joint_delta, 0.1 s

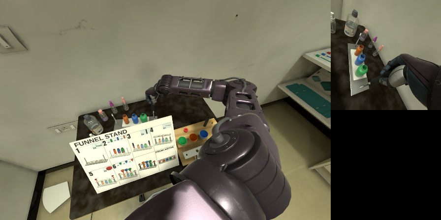R joints 34 66 -50 101 50 -48 31, 500 -316 205, 0 0 -100, 99 10 0, 8, tips 13 29 105, 20 48 105, 4 53 105, -9 36 47, -18 35 43. Torso joints 780. Base. Head -42 52. Camera 106 -54 744, 45 -41 -79, -68 -74 0

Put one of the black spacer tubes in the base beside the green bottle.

R494496499501480502509492t500514495i499496498m500488494r500499500l500500500 B500500500 E500500
